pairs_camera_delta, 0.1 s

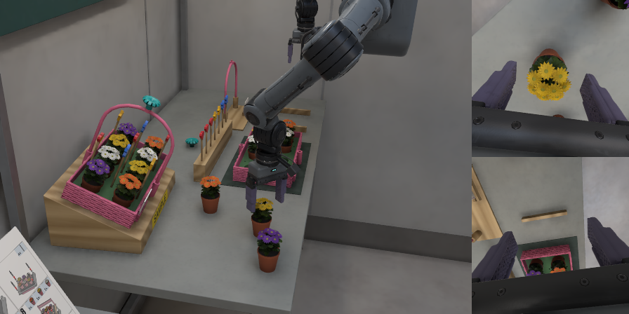R 270 -391 2096, -3 90 44, 98 11 -17, 93. L 81 122 1410, -3 90 44, -84 22 -50, 86. Base. Camera 834, 3 -90 -43

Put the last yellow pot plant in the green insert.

R: position x=+0 y=+0 z=+0 | L: position x=-8 y=+23 z=+22 | base forward=+0 left=+0 turn_left=+0.0
